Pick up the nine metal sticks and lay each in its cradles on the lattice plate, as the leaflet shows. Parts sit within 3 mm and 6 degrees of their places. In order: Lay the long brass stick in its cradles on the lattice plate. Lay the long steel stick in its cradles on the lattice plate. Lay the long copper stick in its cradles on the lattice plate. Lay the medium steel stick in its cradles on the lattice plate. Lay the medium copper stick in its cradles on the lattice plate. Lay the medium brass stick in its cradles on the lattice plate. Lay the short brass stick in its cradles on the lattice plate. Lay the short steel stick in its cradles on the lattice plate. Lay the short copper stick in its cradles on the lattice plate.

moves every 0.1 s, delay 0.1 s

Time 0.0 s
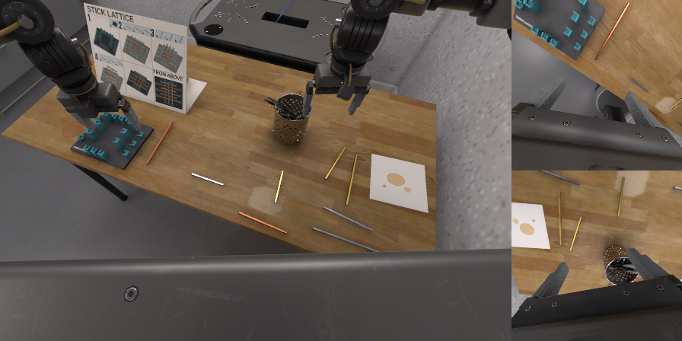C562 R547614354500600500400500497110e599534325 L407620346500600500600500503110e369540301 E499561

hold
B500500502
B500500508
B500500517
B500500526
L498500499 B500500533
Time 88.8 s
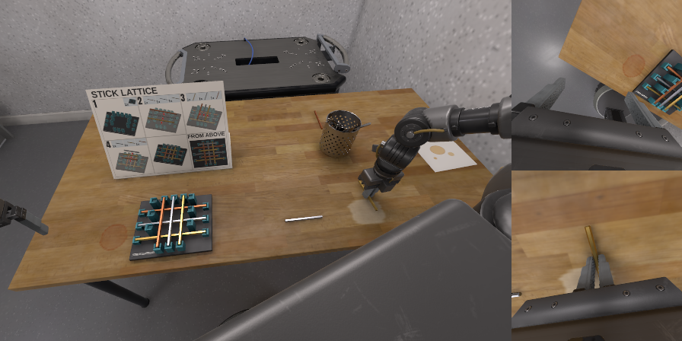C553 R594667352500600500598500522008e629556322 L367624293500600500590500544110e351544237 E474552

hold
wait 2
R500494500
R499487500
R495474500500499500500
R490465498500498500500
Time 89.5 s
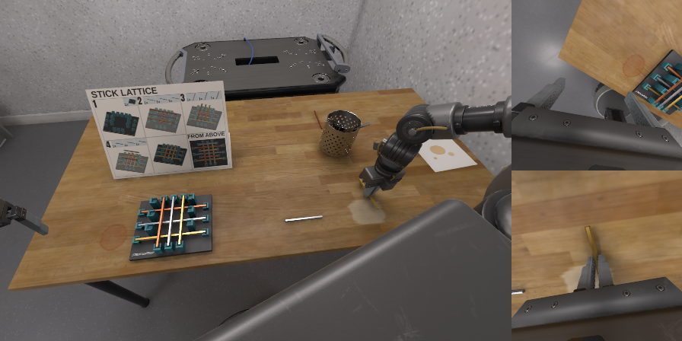C553 R594663351500600500597500522008e630555321 L367624293500600500590500544110e351543237 E474552

R477462497500494500500
R464466494499490500500
R452476493499486500500
R446485492499485500500e470494534
R441493492500484500500e461493540
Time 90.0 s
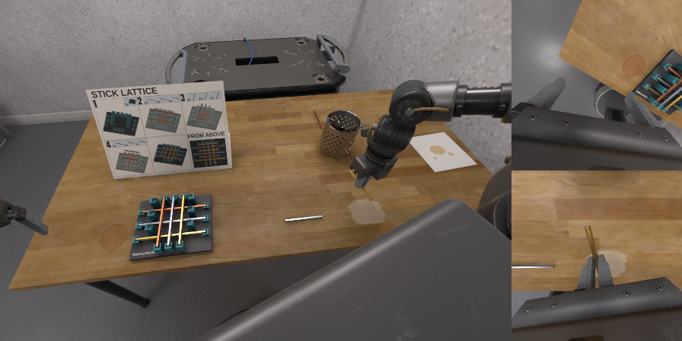C553 R578648349500600500593500537008e628552323 L367623293500600500590500544110e351544237 E474552

R440497493500483500500e454495540
R439500492500483500500
R440502492500483500500
R441501491500483500500
R440500491500483501500
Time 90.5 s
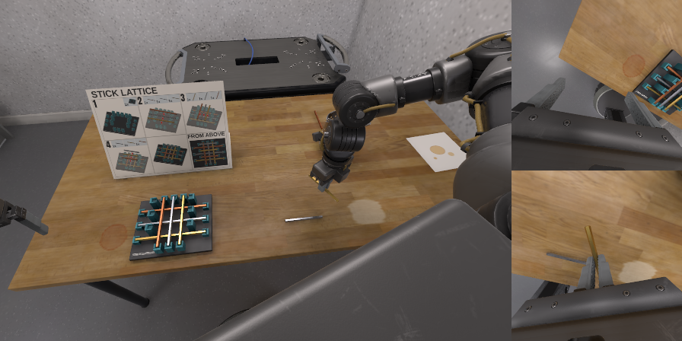C553 R548647345500600500578499562008e604550343 L367623293500600500590500544110e351543237 E474552

R440499491500483501500e438500524
R441499492499483500500e437497521
R441498493500483500500
R441499492500483500500
R441499492500483500500
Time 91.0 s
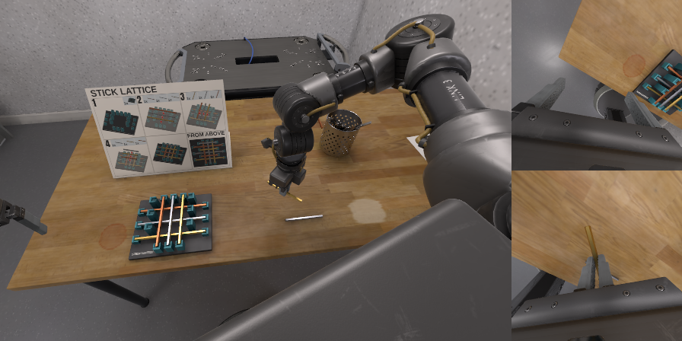C553 R518646341500600500556500583008e573549354 L367623293500600500590500544110e351543237 E474552

R441500491500484500500
R441500491500484501500
R441500491500483501500
R441500492500483501500e442498491
R441500493500483500500
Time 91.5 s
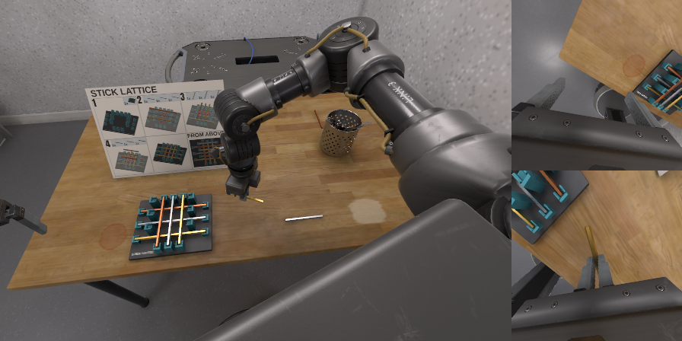C553 R491646337500600500533500594008e542551355 L367623293500600500590500544110e351543237 E474552

R441500492501483500500
R441501491500483501500
R441499492500484501500
R441499493500484501500
R445500493501486500500
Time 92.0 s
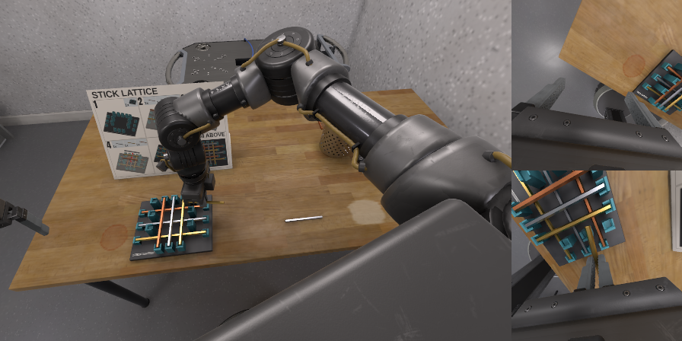C553 R458648332500600499501501600008e514552346 L367624293500600500590500544110e351544237 E474552

R452502493501490501500
R462505493501494501500
R472507495
R483508498500499500500
R491507500
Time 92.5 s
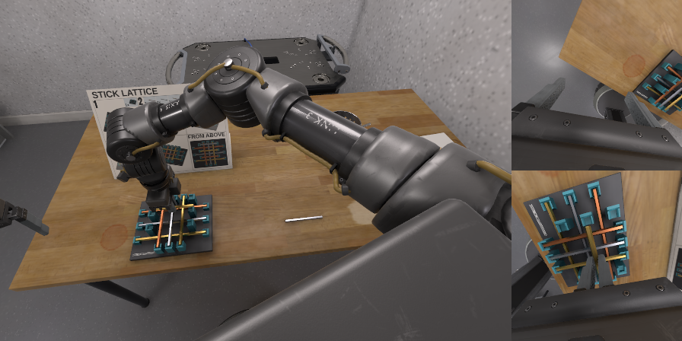C553 R438650329500600500488500599008e494554333 L367624293500600500590500544110e351544237 E474552

R496505500
hold
hold
hold
R501502500
R501505500
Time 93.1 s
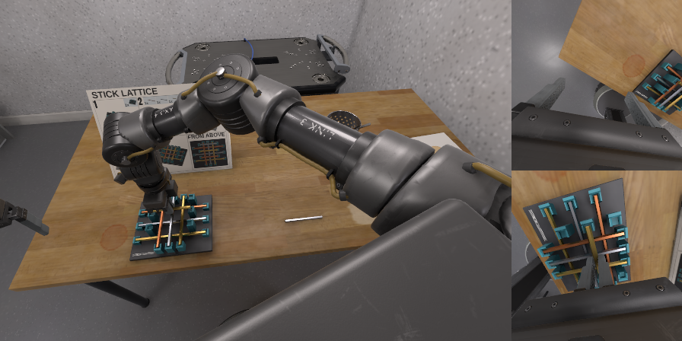C553 R436652329500600500488500599008e492556330 L367624293500600500590500544110e351544237 E474552

R500507500
R500507500
R500505500
R500503500500500500514
R500501500500500500508
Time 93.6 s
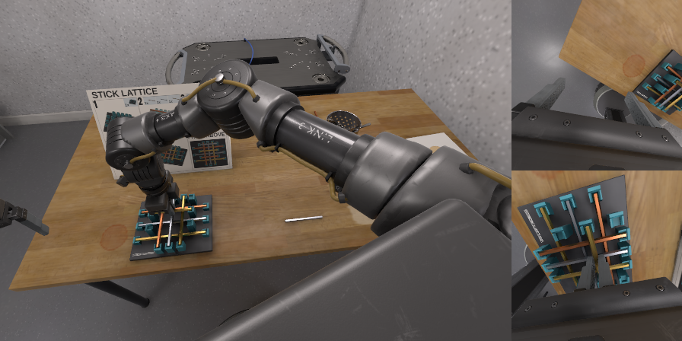C553 R436655329500600500488500599008e491558330 L367624293500600500590500544110e351544237 E474552

hold
R500500500
hold
hold
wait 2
R501495500
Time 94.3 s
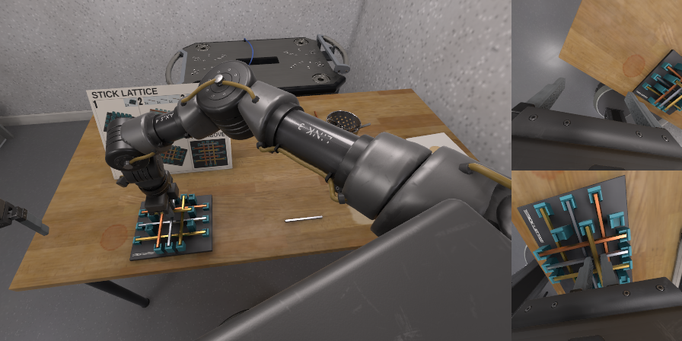C553 R436655329500600500488500599016e491558329 L367624293500600500590500544110e351544237 E474552

R503489500
R512484500
R525483500500500500514
R541486501
R552492500
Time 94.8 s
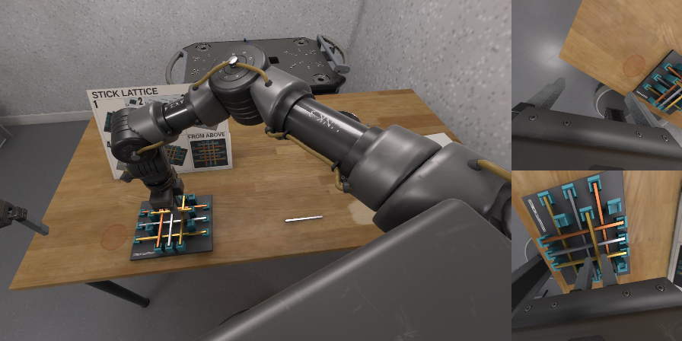C553 R443649329500600500488500599016e496554334 L367624293500600500590500544110e351544237 E474552

R558496500
R560498499e548493527
R559499499
R559500499
R559500500
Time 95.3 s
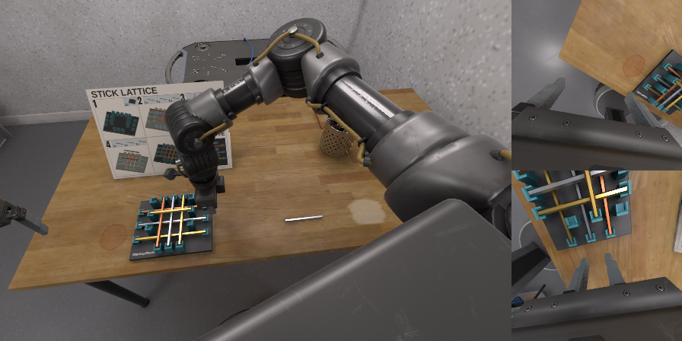C553 R471646329500600500488500599030e519550348 L367624293500600500590500544110e351544237 E474552

R559502500
R559502501
R559501501
R559500502500499500500
R561500501e558496502
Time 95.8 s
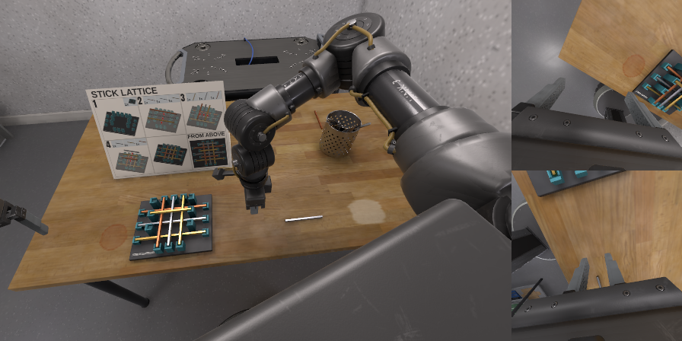C553 R501647329500600500488500599030e545550355 L367624293500600500590500544110e351543237 E474552

R560502500
R558505500
R555512500
R550518500
R537524499
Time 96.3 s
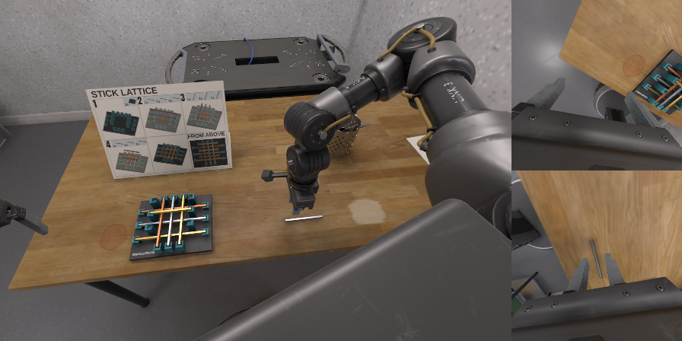C553 R530650330499600500487500599030e575551354 L367623293500600500590500544110e351543237 E474552

R523526499
R510522500
R503514500
R500507500
hold
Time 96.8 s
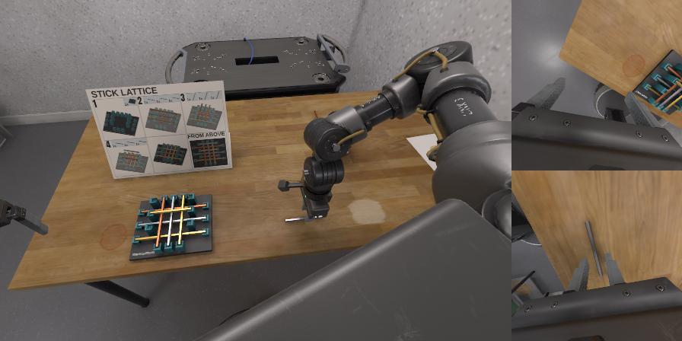C553 R538660330500600500487500599030e587559350 L367623293500600500590500544110e351543237 E474552

hold
hold
R499505499
R498511499500501500500
R497514498
R497512499500501500492e493507501
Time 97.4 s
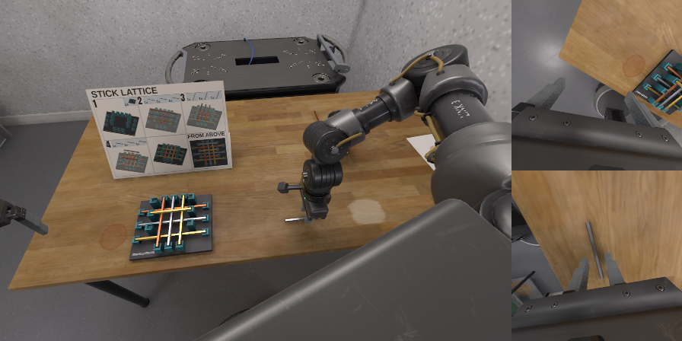C553 R538662329500600500488500599030e586561350 L367623293500600500590500544110e351543237 E474552

R499508498e495503501
R500505500
hold
R500501500
hold
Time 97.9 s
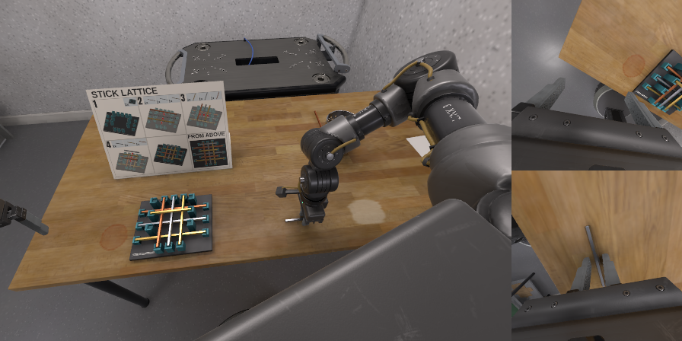C553 R537667329500600500488500599022e584564351 L367624293500600500590500544110e351544237 E474552

R500500499500500500478
hold
hold
hold
hold
hold
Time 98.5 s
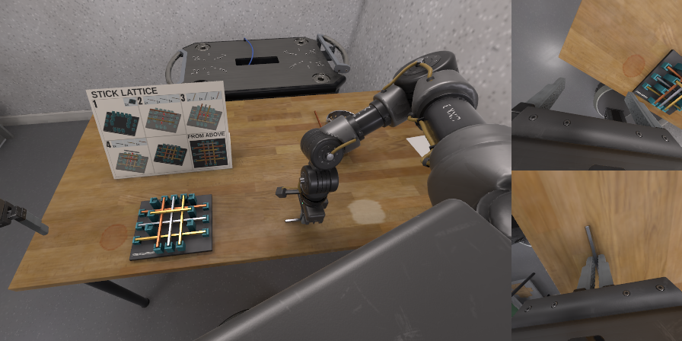C553 R537667329500600500488500599008e584564351 L367624293500600500590500544110e351544237 E474552

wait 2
R500494500
R499486501
R495473501
R489464501
R475462502
R460468503
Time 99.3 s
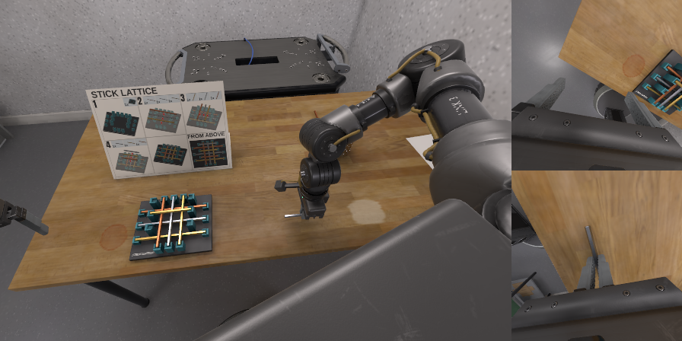C553 R535657329500600500488500599008e583557351 L367624293500600500590500544110e351544237 E474552

R447478505e442481511
R440486507e438486509
R439494506e439494505
R439497506e442498500
R440500506e444499497
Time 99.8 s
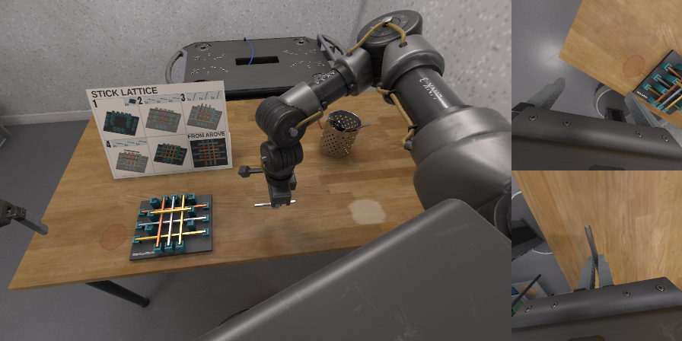C553 R511647332501600500488500599008e558549356 L367624293500600500590500544110e351543237 E474552

R440499507e448499495
R439498507
R438499507
R438499507
R439500506
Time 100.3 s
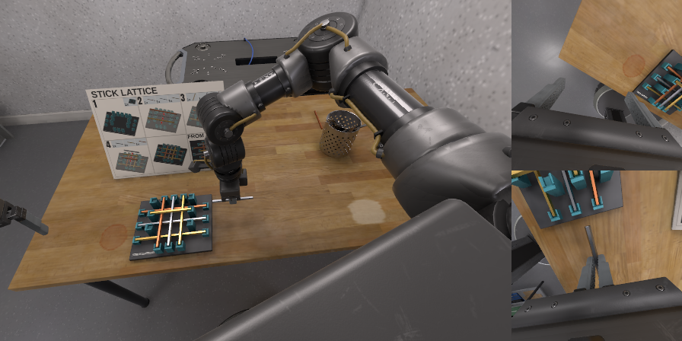C553 R479647335501600499488501599008e530549352 L367624293500600500590500544110e351544237 E474552

R439499507
R441499508
R444500508
R450503506
R458507505
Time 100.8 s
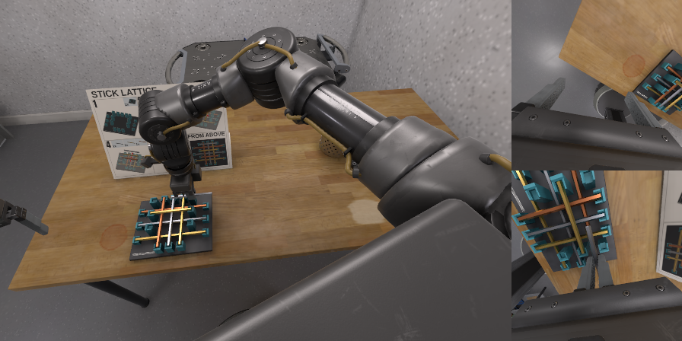C553 R450647338501600499488501599008e505551340 L367624293500600500590500544110e351544237 E474552

R468510504
R481510504
R490508502
hold
R500502500
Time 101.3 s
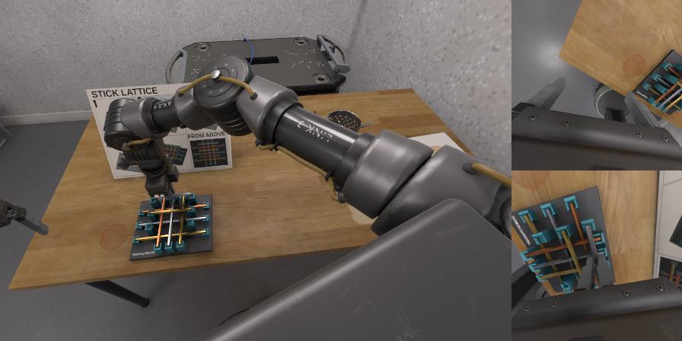C553 R435651340500600500488500599008e490556329 L367624293500600500590500544110e351544237 E474552

hold
hold
hold
R501503500
R501506500
R501508500
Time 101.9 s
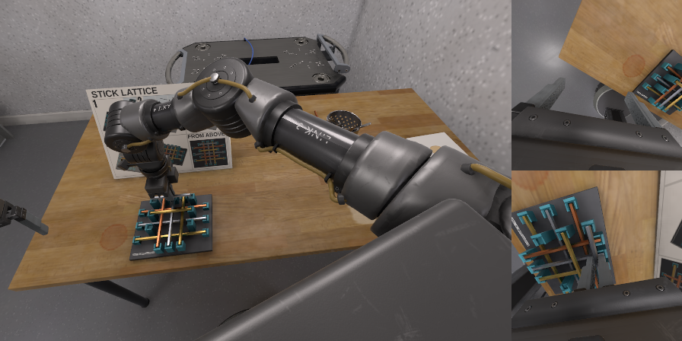C553 R435652340500600500488500599008e490557328 L367624293500600500590500544110e351544237 E474552

R500506500
R500505500500499500500
R500503500500499500514
R501501500500500500508
hold
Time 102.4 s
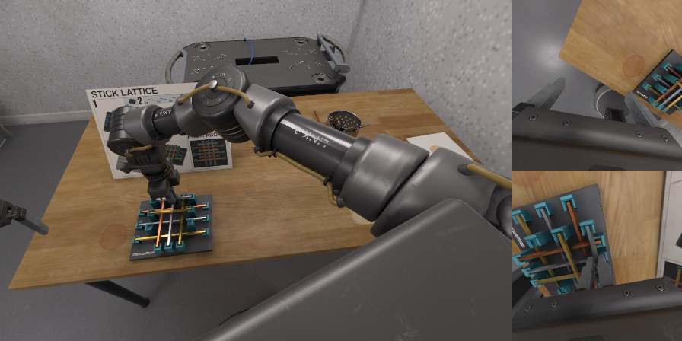C553 R435655340500600500488500599008e489559328 L367624293500600500590500544110e351544237 E474552

hold
hold
hold
R501494500
R504488500
R515483501500502500500
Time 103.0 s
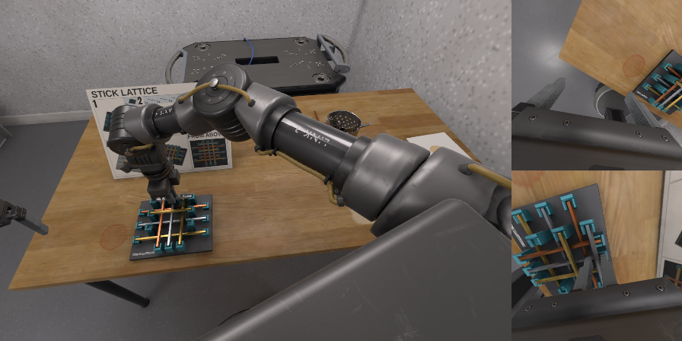C553 R435653340500600500488500599016e490558328 L367624293500600500590500544110e351544237 E474552

R528483503500505500514
R543485506500510500500
R554489507500514500500
R561492507500516500500
R562496507499517500500
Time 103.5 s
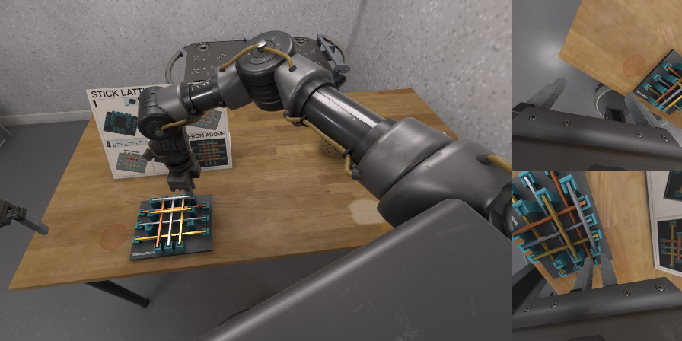C553 R454646342500600501503499600016e506552342 L367624293500600500590500544110e351544237 E474552

R562500507499517500500
R563502507499517499500e559498519
R562502507499517499500
R562501508500517500500
R561502508500517500500
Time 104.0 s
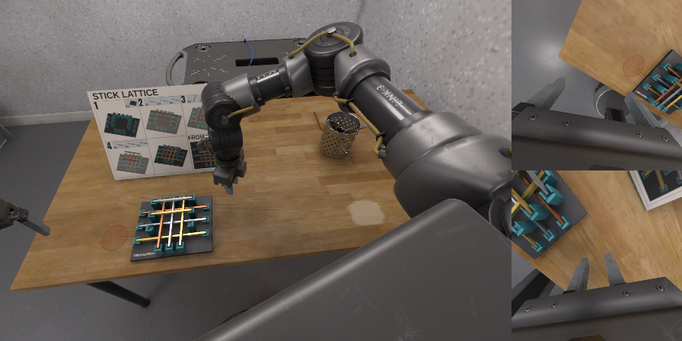C553 R485647346500600500532500595030e536553354 L367625293500600500590500544110e351544237 E474552

R560500509500517500500
R559500509499517499500
R559500510499516499500
R553500509500513500500
R547500507500510500500
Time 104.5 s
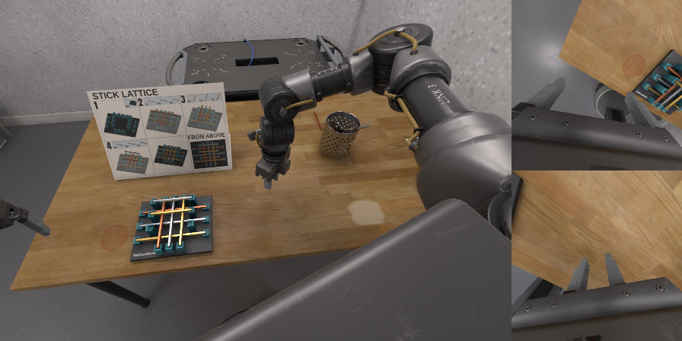C553 R514647351500600500558500582030e566553355 L367625293500600500590500544110e351544237 E474552

R534500505
R521500503500502499500
R509500502
hold
hold
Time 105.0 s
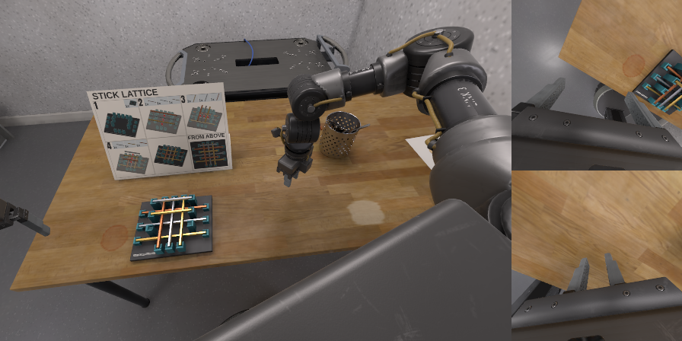C553 R527648353500600500563500578030e582553352 L367625293500600500590500544110e351544237 E474552

hold
hold
B504500500
B514500501
B529500502
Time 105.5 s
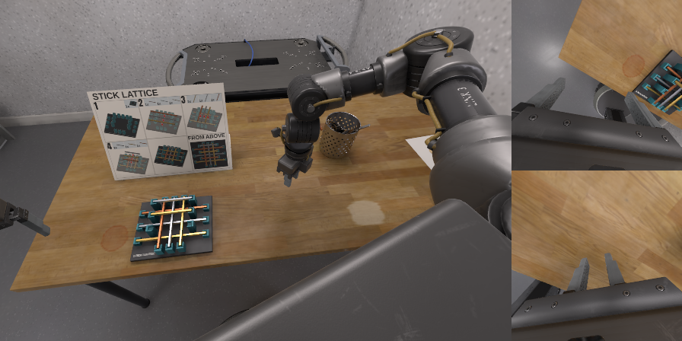C552 R527647353500600500563500578030e582553353 L367625293500600500590500544110e351544237 E474552

B544500503
B554500504
B560500505
B560500505
B555500504
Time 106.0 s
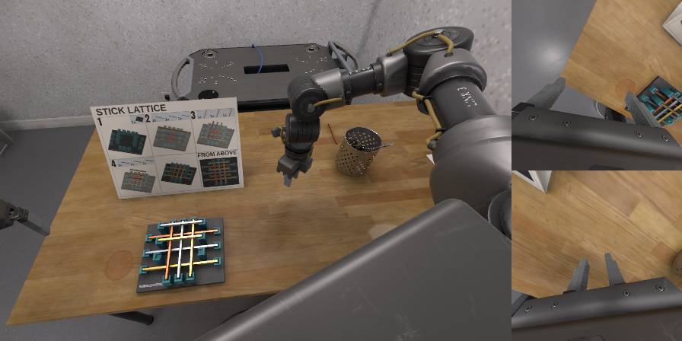C553 R527648353500600500563500578030e584553349 L367625293500600500590500544110e353544234 E474552

B544500503
B532500502
B515500501
hold
hold
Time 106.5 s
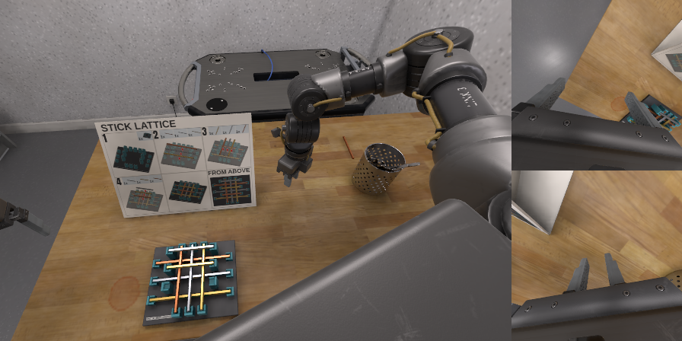C553 R527648352500600500563500578030e582553351 L367625293500600499590500544110e352544236 E474552

hold
hold
hold
hold
hold
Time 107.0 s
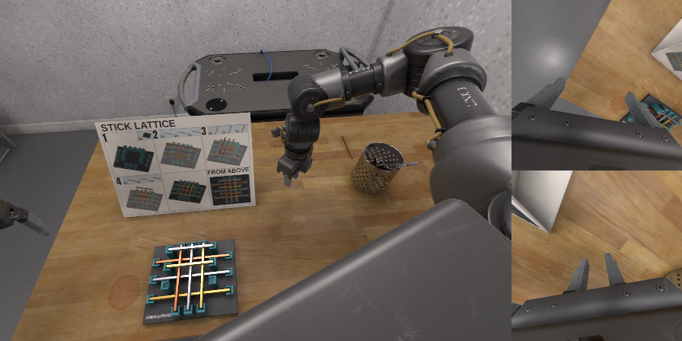C553 R527648353500600500563500578030e582553352 L367625293500600500590500544110e351544236 E474552

hold
hold
hold
R504500504
R510499507500501500500
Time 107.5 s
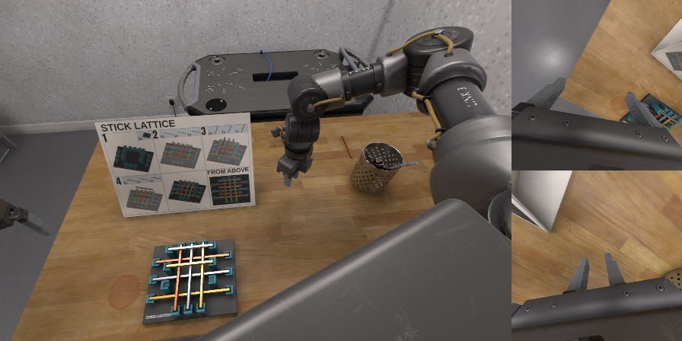C553 R527648353500600500563500578030e582553352 L367625293500600500590500544110e351544237 E474552

R520499515500504500500
R528499522500507500500
R536500530500511500500
R540501535500515500500
R543502538500517500500
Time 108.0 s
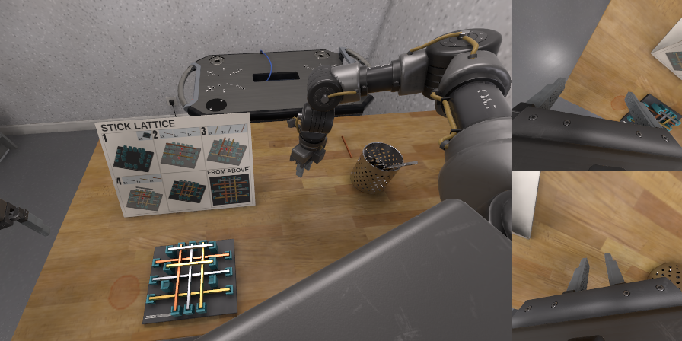C553 R540647363500600500572500570030e591553349 L367625293500600500590500544110e351544237 E474552

R544502538500517500500
R544502538501517500500e517498491
R544501538501517500500e511496495
R544501538501518500500e507499497
R544502537500518499500
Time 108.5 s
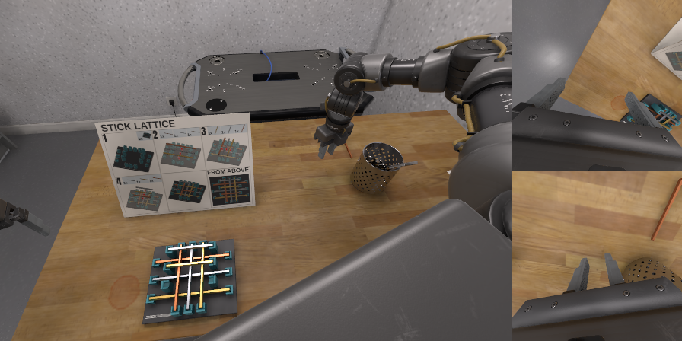C553 R561648383500600500589500545030e600552345 L367625293500600500590500544110e351544237 E474552

R545505536500517499500
R544508536501517500500
R542512536501517500500
R539516534500515499500
R530520528500511499500
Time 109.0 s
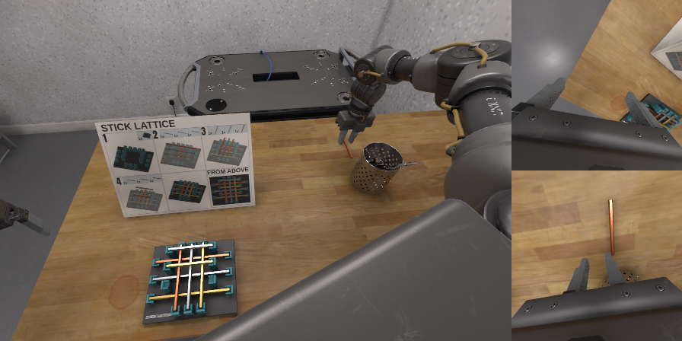C553 R583652401499600500599501516030e597556346 L367625293500600500590500544110e351544237 E474552

R522523520501507499500
R511521510
R504515503
R501508501
hold
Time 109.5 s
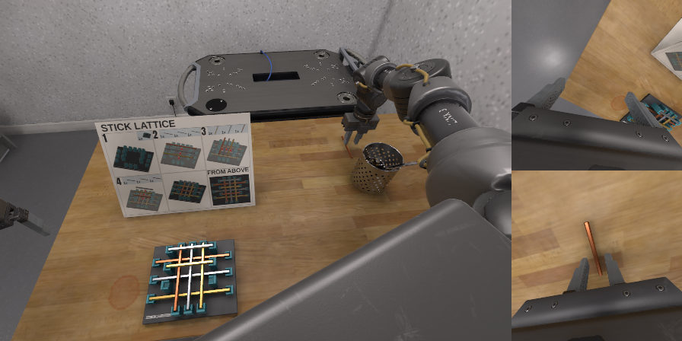C553 R591661408500600500600500508030e583567350 L367625293500600500590500544110e351544237 E474552

hold
hold
R498503501
R497505502
R497509503
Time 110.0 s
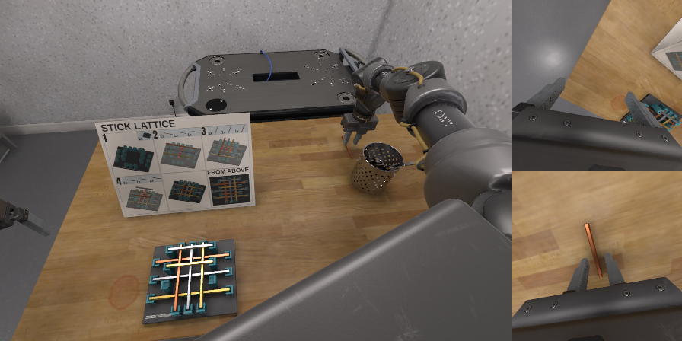C553 R591662409500600500600500508030e582568351 L367625293500600500590500544110e351544237 E474552

R497510504
R498510503
R499509501500500500492
R501507500
R501505499
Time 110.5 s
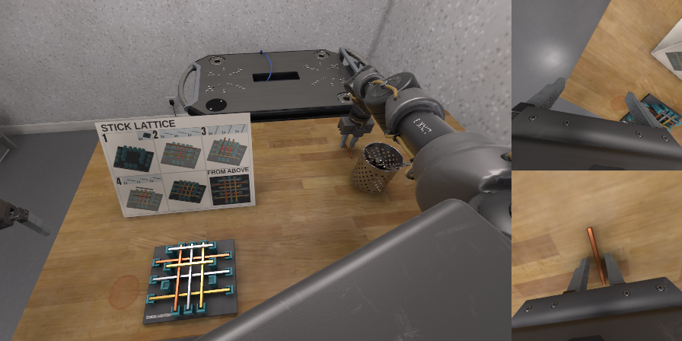C553 R590667410500600500600500508029e575574351 L367625293500600500590500544110e351544237 E474552

hold
hold
hold
R500500500500500500478
hold
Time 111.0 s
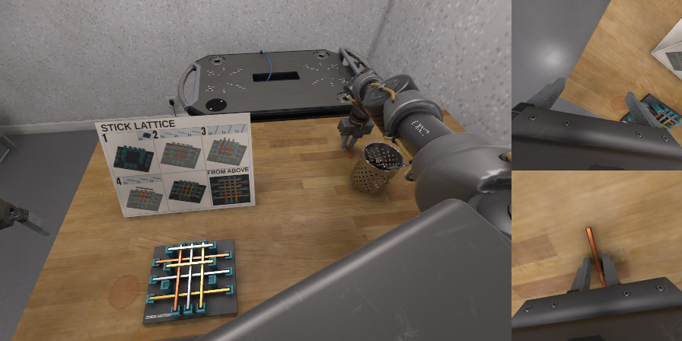C553 R590668409500600500600500508015e574576350 L367625293500600500590500544110e351544237 E474552

hold
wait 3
R500494500
R500487499
R498475497
R493465492500498500500
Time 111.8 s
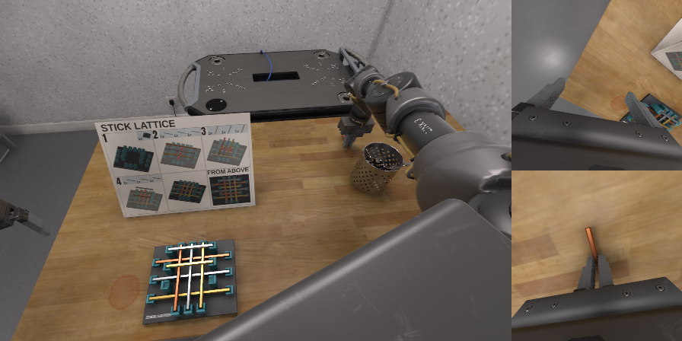C553 R590666409500600500600500508008e576573351 L367625293500600500590500544110e351544237 E474552

R483461484499495501500
R474465475499492501500
R465475467500489500500
R459485462500486500500
R456494459499484500500
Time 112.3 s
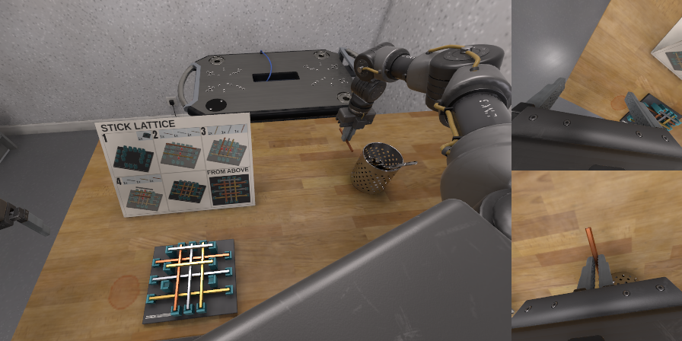C553 R581650401500600501598499518008e597557346 L367625293500600500590500544110e351544237 E474552

R455499459499484501500
R456501458499484501500
R455501457499484501500
R456501456499484500500
R457501456499484500500
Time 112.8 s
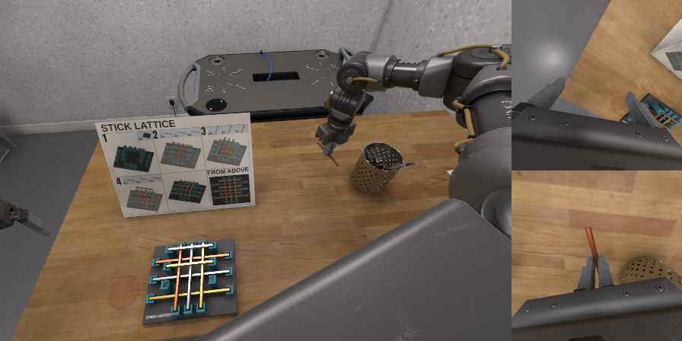C553 R559648380500600501590500544008e602556344 L367625293500600500590500544110e351544237 E474552

R456501455499484500500e482501509
R456501456499484500500e476496512
R455501457499484500500e467493515
R455500458499484500500e460493516
R455498458499484500500e456496515
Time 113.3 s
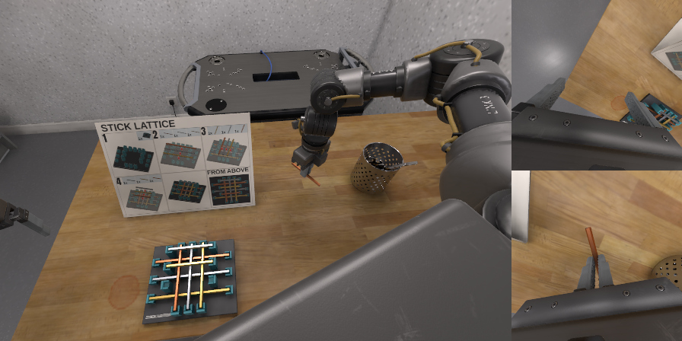C553 R537649358500600501574499567008e591556349 L367625293500600500590500544110e351544237 E474552

R457499458499484500500e452494514
R458500459500484500500e449495512
R458501458500484500500e444500509
R457500458499484500500e441505505
R457499457499484500500e437499502
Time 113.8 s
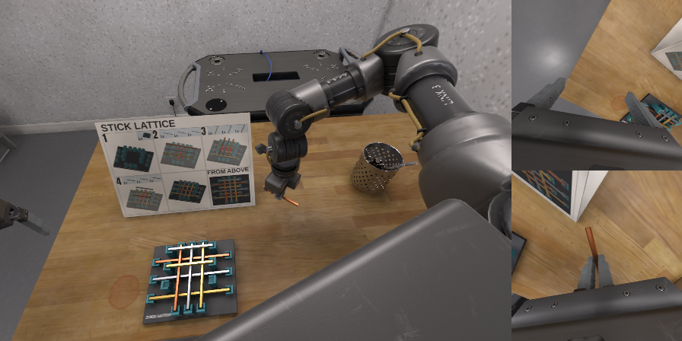C553 R515649337500600501552499585008e566554355 L367625293500600500590500544110e351544237 E474552

R457499457500484500500e431492498
R458500457500484500500e431494493
R458501458500484500500e435502488
R457501457499484500500e435505482
R456500459500484501500
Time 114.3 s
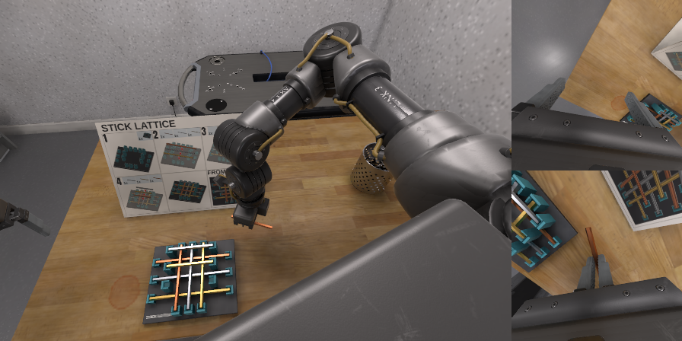C553 R494649316501600500526499596008e533553353 L367625293500600500590500544110e351544237 E474552

R455500460500484501500
R457501459500484500500e440492470
R458501458500485500500e441490465
R460501460500488500500e449494465
R463502463499491500500
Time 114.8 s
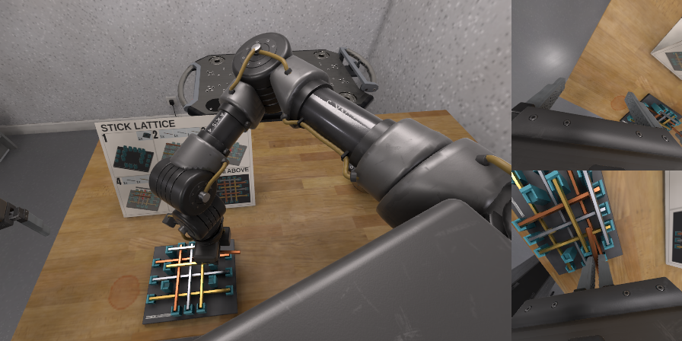C553 R472649295501600501499499600008e502552339 L367625293500600500590500544110e351544237 E474552

R470504471
R476505478500497501500
R486507485
R493507492e495514493
R498505498
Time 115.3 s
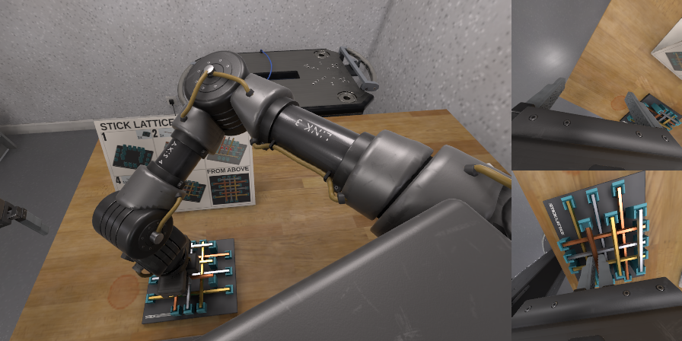C553 R458650281500600500490500599008e487554326 L367624293500600500590500544110e351544237 E474552

hold
R501501500
hold
hold
R500503500
